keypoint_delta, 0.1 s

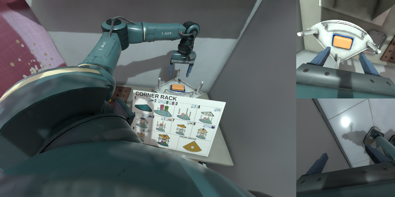R 236 947 -374, 3 100 -1, -94 3 34, 110. L 175 313 499, 0 100 0, -99 0 15, 86. Base. Head 52 46. Camera 1390, 0 72 70, 100 0 0

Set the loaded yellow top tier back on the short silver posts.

R500500500 L467479506500500500500500500 B500500500
